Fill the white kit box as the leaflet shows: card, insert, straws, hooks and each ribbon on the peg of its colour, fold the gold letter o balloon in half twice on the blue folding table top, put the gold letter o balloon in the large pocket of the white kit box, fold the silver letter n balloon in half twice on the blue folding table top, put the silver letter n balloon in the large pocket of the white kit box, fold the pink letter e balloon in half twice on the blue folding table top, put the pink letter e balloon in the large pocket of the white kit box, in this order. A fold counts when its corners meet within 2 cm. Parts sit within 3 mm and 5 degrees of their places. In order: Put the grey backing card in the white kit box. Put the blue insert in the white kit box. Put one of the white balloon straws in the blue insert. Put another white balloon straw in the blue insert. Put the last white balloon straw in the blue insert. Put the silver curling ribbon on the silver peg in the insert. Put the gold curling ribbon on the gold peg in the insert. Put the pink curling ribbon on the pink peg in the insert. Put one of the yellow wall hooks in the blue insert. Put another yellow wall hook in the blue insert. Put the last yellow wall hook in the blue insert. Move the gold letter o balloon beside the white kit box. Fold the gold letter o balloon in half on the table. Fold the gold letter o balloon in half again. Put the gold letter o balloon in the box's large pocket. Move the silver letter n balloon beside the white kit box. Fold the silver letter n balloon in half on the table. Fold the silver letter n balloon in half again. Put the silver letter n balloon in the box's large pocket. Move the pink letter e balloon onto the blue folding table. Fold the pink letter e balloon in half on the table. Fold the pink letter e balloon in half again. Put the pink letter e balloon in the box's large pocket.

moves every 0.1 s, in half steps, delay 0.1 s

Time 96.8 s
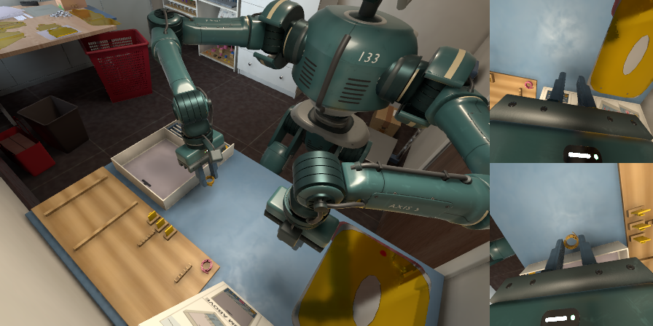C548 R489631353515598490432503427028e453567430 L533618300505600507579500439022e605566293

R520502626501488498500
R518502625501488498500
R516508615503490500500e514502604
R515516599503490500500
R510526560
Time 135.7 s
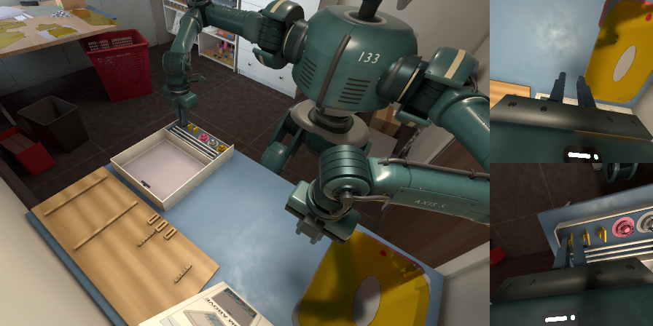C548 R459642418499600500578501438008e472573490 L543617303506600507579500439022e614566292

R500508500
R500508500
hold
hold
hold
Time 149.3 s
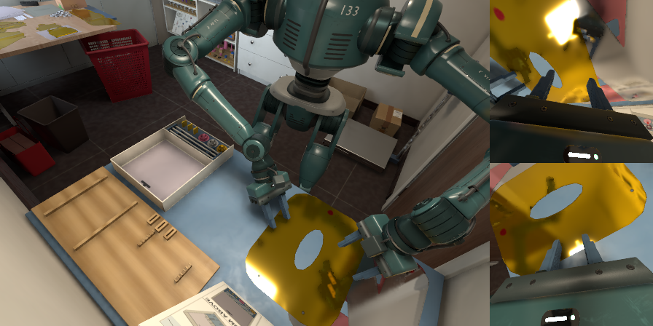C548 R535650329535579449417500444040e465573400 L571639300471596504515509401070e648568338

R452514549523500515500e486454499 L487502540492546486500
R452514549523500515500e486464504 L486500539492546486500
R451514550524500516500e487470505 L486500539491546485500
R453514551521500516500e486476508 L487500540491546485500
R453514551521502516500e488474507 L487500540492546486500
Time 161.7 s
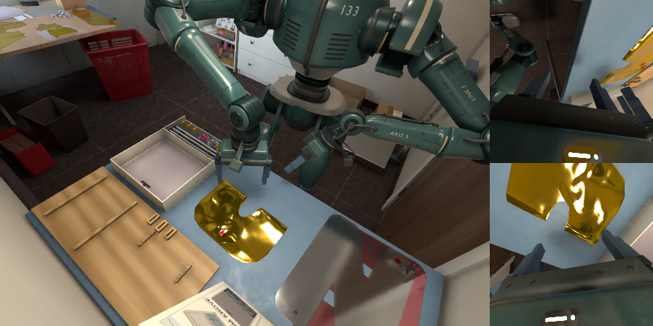C548 R512634348502600495401503511110e464546399 L551643375440580497445456429085e651586345

R543506509507564500500 L504510537494504517500
R542506508505562501500 L502504515
R535504507505552501500
R525504506503536501500 L499500498
R514502504503520501500
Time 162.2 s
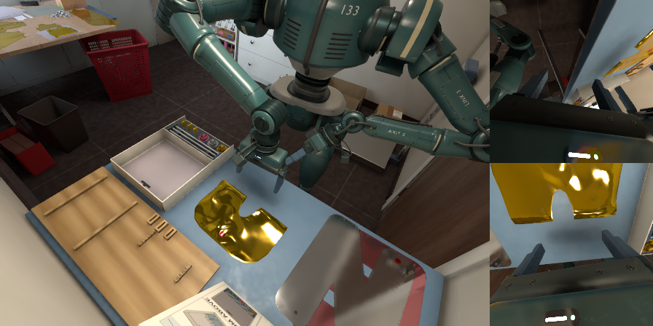C548 R522635350500600500419500558110e471547394 L551644380434575497447450431085e654589349

R505500501
R502500499500502500500 L500500500
hold
hold
hold
R500512493500502500500
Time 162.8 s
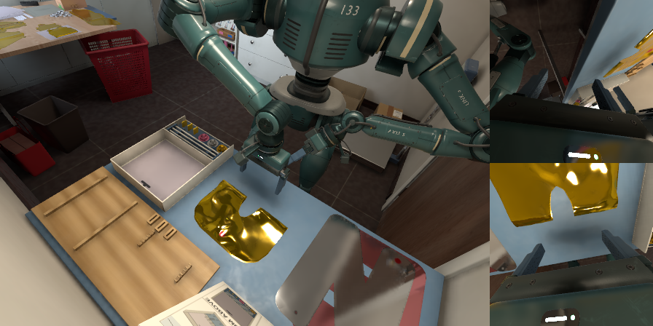C548 R523635350500600500421499561110e472547393 L551644380434575497447450431085e654589349

R500526484500504500500
R497536479500506500500
R495542475500506500500
R491540477
R489534481
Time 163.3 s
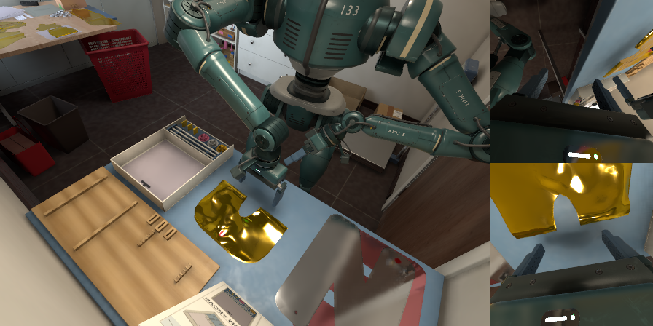C548 R522645345500600501424499565110e475554391 L551644380434575497447450431085e654589349

R484526481
R482522478
R484520481
R487518487
R492516491
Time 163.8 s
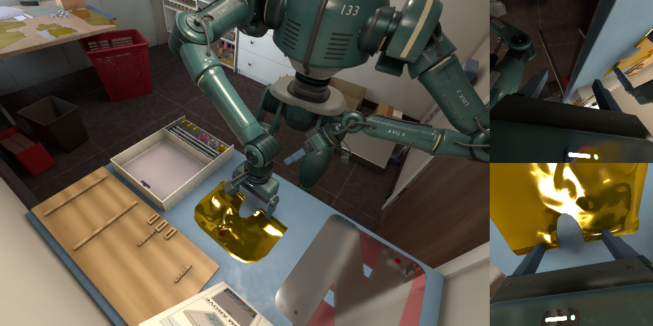C548 R517651340500600501424499565110e476560390 L551644380434575497447450431085e654589349

R496514493
hold
hold
hold
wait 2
R499508510500494500500
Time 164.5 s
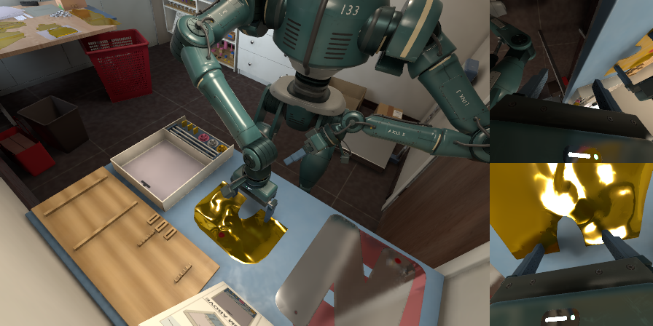C548 R517652339500600500424500565110e477561390 L551644380434575497447450431085e654589349

R501508521500486500500
R504508530500478500500
R504508535502474499500
R504508537502470499500
R504508542502466499500e486490508
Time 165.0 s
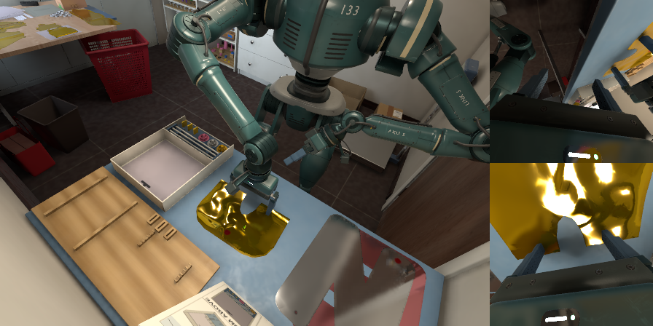C548 R518652345500600500413500550110e473559392 L551644380434575497447450431085e654589349

R503508545502462499500e487488505
R500508544502460499500
R500508544503458501500
R499508542502456499500
R498508540502454499500
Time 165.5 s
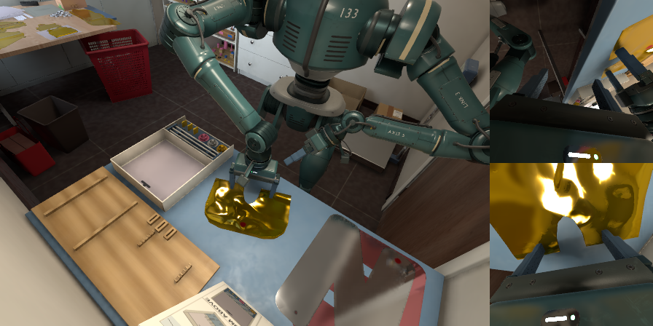C548 R519652355500600499401500515110e469555394 L551644380434575497447450431085e654590349

R496508537503454501500
R494508534503454501500
R495508531502454499500
R494508525502454499500
R493508520503454501500
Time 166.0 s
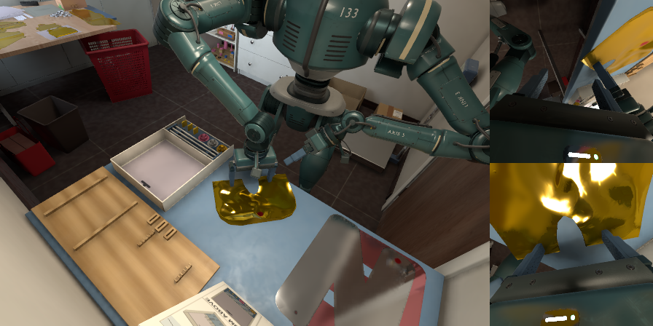C548 R518652363500600499404500472110e466554397 L551644380434575497447450431085e654590349

R493508516503456501500e498494501
R492508514500458500500
R492508510500460500500
R491508505503464501500
R492508502503468501500
